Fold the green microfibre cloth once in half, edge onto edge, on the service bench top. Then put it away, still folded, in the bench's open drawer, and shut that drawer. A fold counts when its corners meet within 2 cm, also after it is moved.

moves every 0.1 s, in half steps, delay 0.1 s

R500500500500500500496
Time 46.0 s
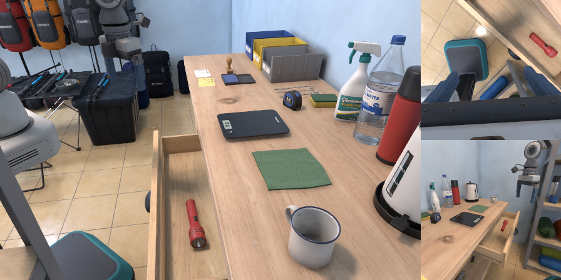C532 R438575444499600500580501440110e361466440

R513504494501502498500
R533508485503508495488
R558516475507514493500
R576522464508518491490
R592524458509520489500
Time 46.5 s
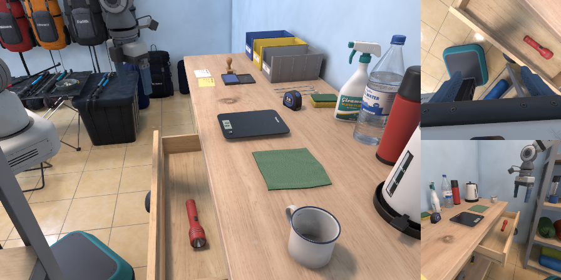C532 R448579439504600504574500433090e369468438

R598526455510522487492
R599528453510522487500
R599526453510522487491
R599526453511522486500
R599526453511522486492
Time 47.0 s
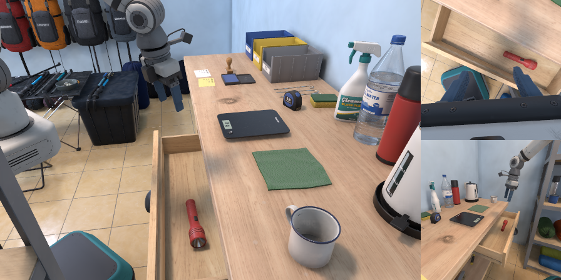C532 R475586427516598512559500419073e389476432

R599526453510522487500
R599526453510522487492
R600526456511522486500
R599526453511524486491
R599526453508524486500
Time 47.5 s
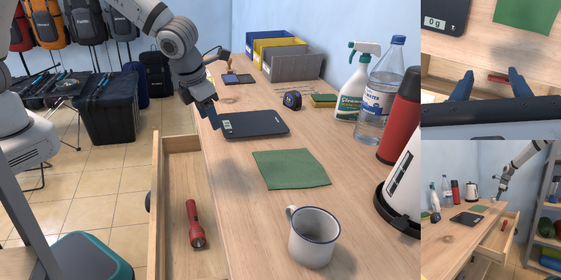C532 R501593415530594517541503409049e406489423

R599526453508522486492
R601524454511522486500
R601524454511524486492
R599526453511522486500
R598526455510522487496
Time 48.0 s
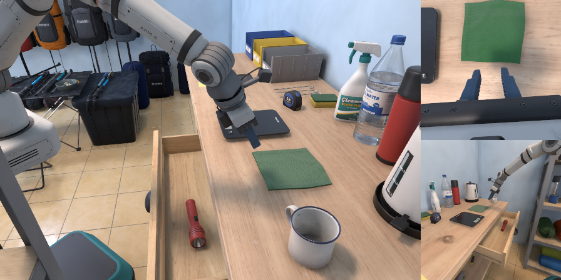C532 R527600402544588518523508403033e421508415

R593534456509518489500
R582544461506514490500
R572554467504510493500
R561558474
R548554480
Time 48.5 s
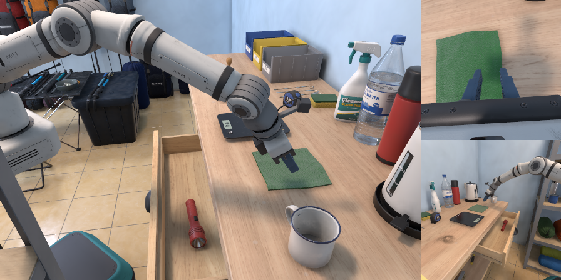C532 R548612392551585517512512401029e433536409

R533542485
R519524493
R507510497
hold
R500498500
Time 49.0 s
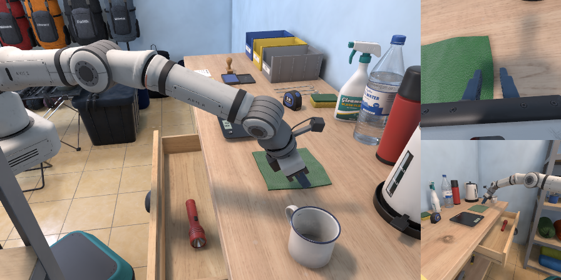C532 R553618390551584517512512401029e436550408

hold
hold
R502508501
R503518502
R503526502
R504522500
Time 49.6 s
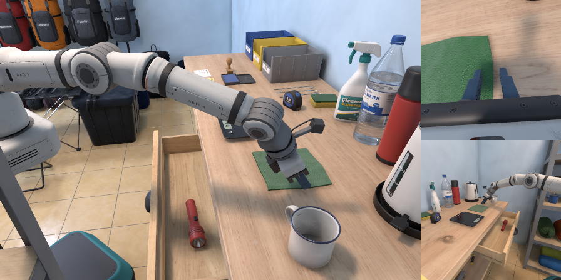C532 R553621390551584517512512401029e437553408

R503518499
R502516501
R502508501
hold
hold
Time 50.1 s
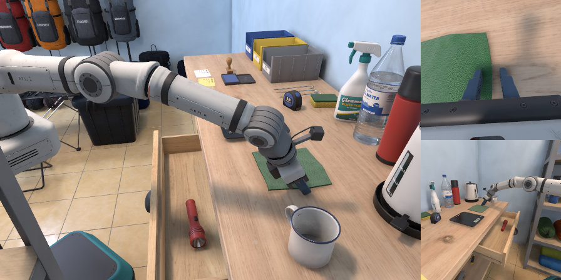C532 R554624390551584516512512401029e437556408

hold
R499508502
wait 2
R499510502502500501471
hold
R499508502
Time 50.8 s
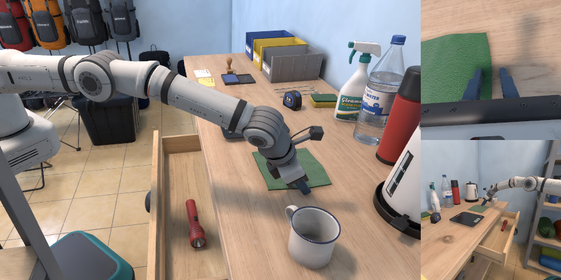C532 R554624390552584516512512401029e437556408

hold
hold
R501508503
R500510500
hold
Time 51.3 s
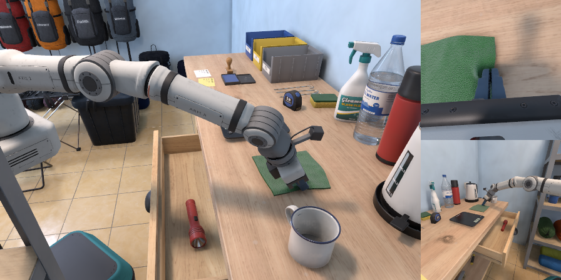C532 R554624390552584517512512401003e437556408

hold
hold
R499490506497500501500
R496472514496500500500
R494458529493500500500
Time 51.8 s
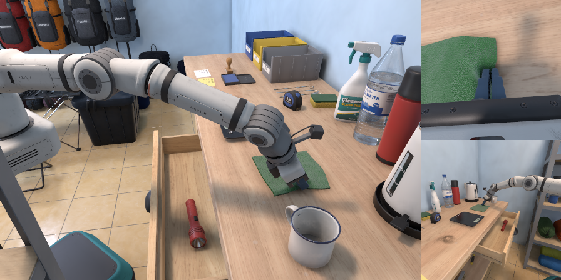C532 R554621392552584516512511401003e437551409

R492458540491500499500
R492466547488500497500
R489474552488500497500
R487480555487498499500
R489488556485498498500
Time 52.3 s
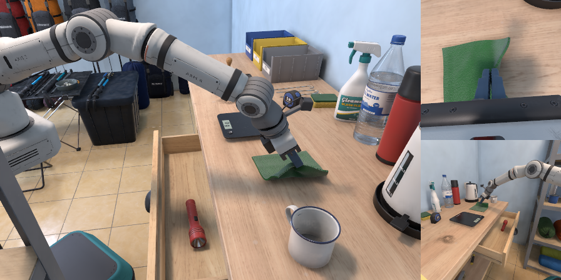C532 R551613404553584507512501401003e435532418

R492496556485500498500
R489502556485500498500
R489508556487500499500
R489516556487500499500
R490526550488500497500
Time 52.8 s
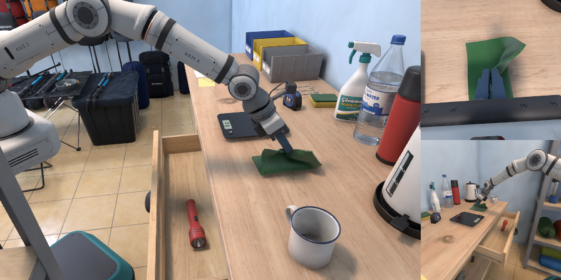C532 R548615419555584496512488402002e433524429

R491532546488500497500
R495536532
R496534518496500500511
R499520506
R499506502
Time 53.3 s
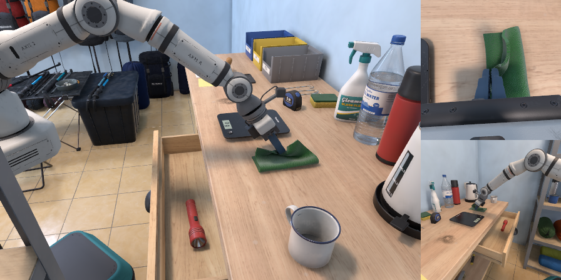C532 R547622426556582491512481403012e435526435

hold
hold
hold
hold
hold
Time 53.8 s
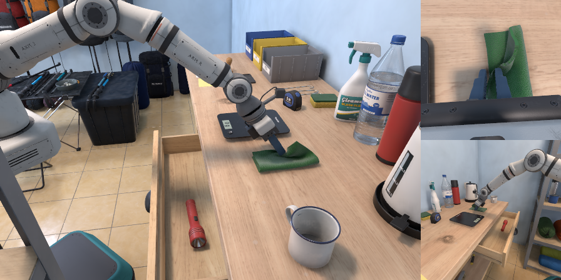C532 R547622426556582491512481403013e435526435

hold
R499482502
R496466500502500501510
R487468483509500508500
R476484462518498516520
R470498449523496519500
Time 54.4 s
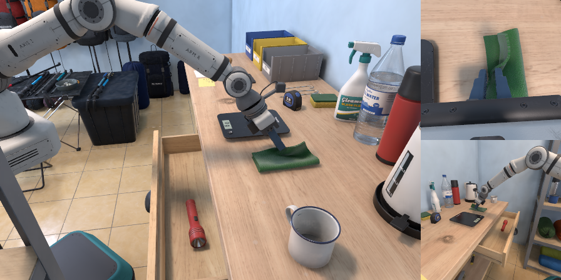C532 R545617424553585494513486402018e433523431

R467502447525496520520
R469504451523496519500
R473504455522496518506
R479502466518496513500
R486498477511498509500
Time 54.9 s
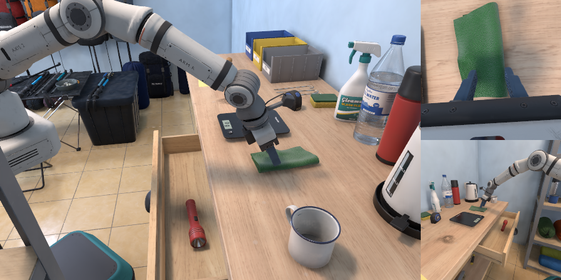C532 R537618411537592515517509402046e432526419

R493500489506500506500
hold
R498500499500500500500
hold
hold
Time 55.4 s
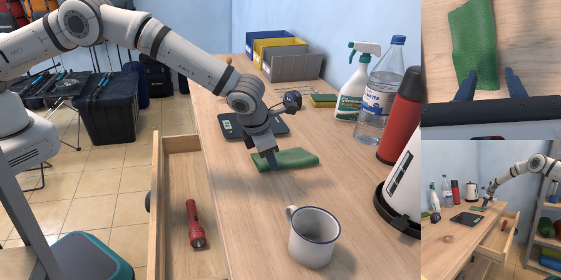C532 R536618409534592519517514402046e432527417

R515502518498500496492
R527502540496500491478
R539502562494502487500
R548500574492502483464
R555500583491500480500
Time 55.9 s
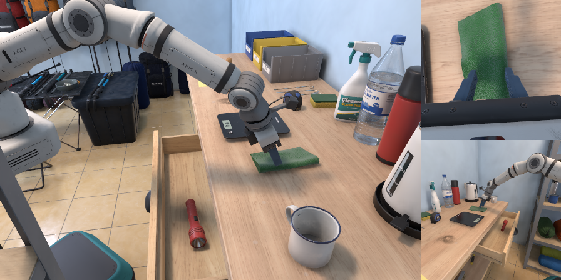C532 R542618419541590516517509402045e434528425

R555502583493500481460
R549504573494502482500
R543508559495502485500
R533522539496500491500
R525534517
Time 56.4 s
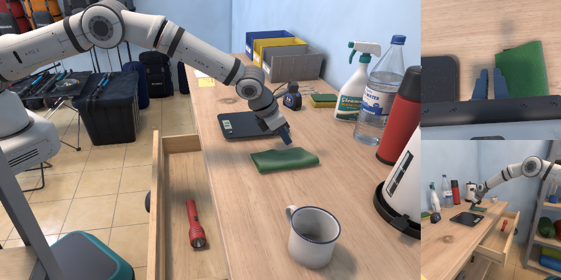C532 R555620437554584510517500401000e438536435

R517532499
R513518490
R512506484
R514506481
R515506479
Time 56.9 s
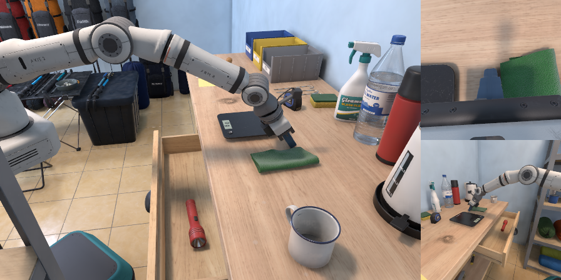C532 R559624437554583510518500402000e440544434

R514506481
R513506482
R513506482
R508506486
hold
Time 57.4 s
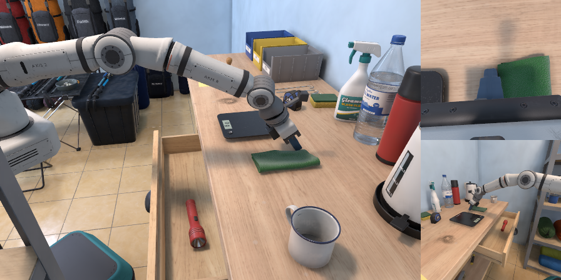C532 R562624433554583510518500402000e441550432

hold
hold
R499488502
R493470500500500500510
R474456489501500503509
